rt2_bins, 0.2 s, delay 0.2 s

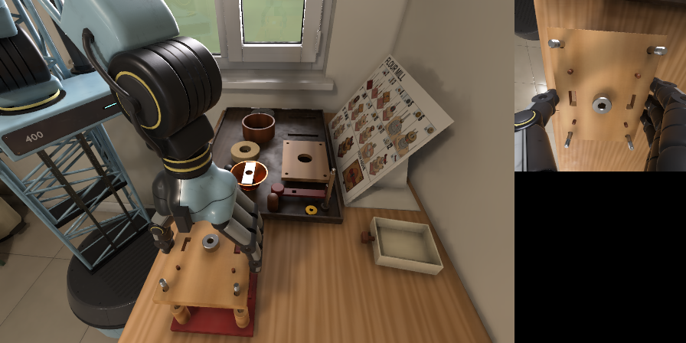R 697 -4 988, 2 -3 -100, 84 54 0, 134, tips 0 -77 177, 30 81 179, 0 80 179, -30 80 179. Camera 912 -141 1364, -46 60 -66, 81 59 -3

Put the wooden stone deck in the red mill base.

0 128 128 124 128 128 128 55 128 128 128 128 128 128 128 128 128 128 128 128
